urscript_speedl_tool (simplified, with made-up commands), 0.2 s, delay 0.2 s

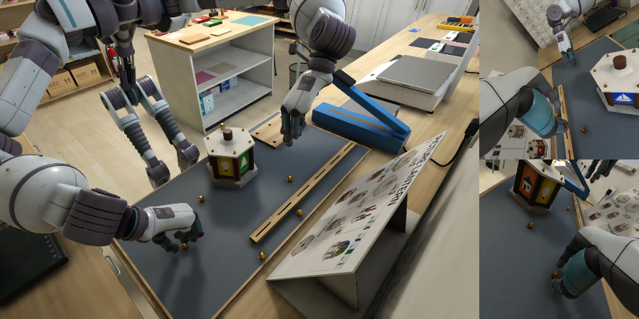R -178 572 351, 3 100 1, 87 -3 50, 15, tips 22 33 153, 23 83 155, 9 54 93. L 120 422 569, -2 100 -3, 57 3 82, 16, tips 22 -32 154, 23 -83 155, 8 -54 93. Base. Camera 610, -4 66 75, 100 7 0

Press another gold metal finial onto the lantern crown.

right: speedl(in_tool([-0.003, -0.007, 0.015, 0.00, 0.00, 0.00]), a=5)
right: rq_move(222)
right: set_thumb([0.000, 0.000, 0.000])
right: set_index([0.000, 0.000, 0.000])
right: set_middle([0.000, 0.000, 0.000])
left: speedl(in_tool([0.000, 0.000, 0.000, 0.00, 0.00, 0.00]), a=5)
left: rq_move(222)
left: set_thumb([0.000, 0.000, 0.000])
left: set_index([0.000, 0.000, 0.000])
left: set_middle([0.000, 0.000, 0.000])
set_base([0.000, 0.000, 0.00])
